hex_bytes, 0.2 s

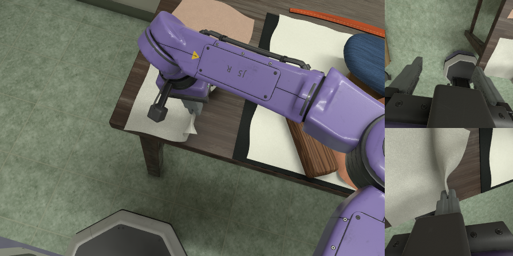R 61 573 264, 30 95 -7, 91 -31 -27, 2. L -253 403 444, 0 100 0, 96 0 -27, 94. Camera 646, 9 93 35, 100 -9 0

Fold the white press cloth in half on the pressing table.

7FB7327B674B86572DFBB800800800800800800000
